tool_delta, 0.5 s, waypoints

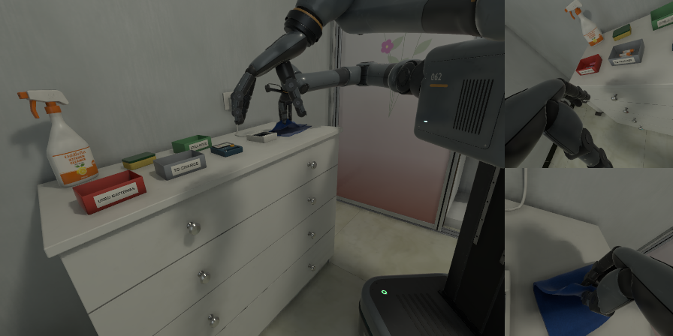R 129 181 1057, -1 100 1, 2 -1 100, 1, tips 16 40 122, 24 57 124, 6 58 124, -13 54 121. L 30 60 454, 0 100 0, 100 0 -3, 96, tips 17 13 122, 29 -106 123, 6 -107 125, -18 -107 121. Camera 390, -3 35 94, 100 9 0

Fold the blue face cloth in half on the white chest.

R499499500500499501499t502506498i500495498m500498499r500500500 L500500500
